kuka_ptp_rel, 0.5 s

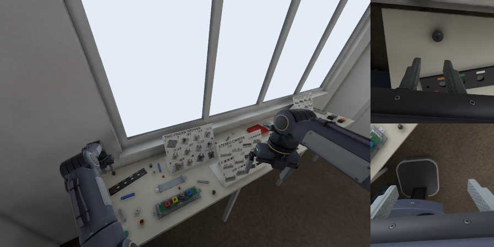R joints -13 8 5 91 -20 87 20, 400 -196 429, 0 0 -100, 0 -100 0, 110. L joints 48 57 -2 43 -13 64 -6, 452 661 88, 0 0 -100, 63 -78 0, 35. Torso joints 597. Base. Camera 59 23 831, 81 20 -55, 24 -97 0

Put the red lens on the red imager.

L: PTP_REL {A1 0.17, A2 1.33, A3 0.08, A4 -0.60, A5 0.05, A6 -2.29, A7 0.04}
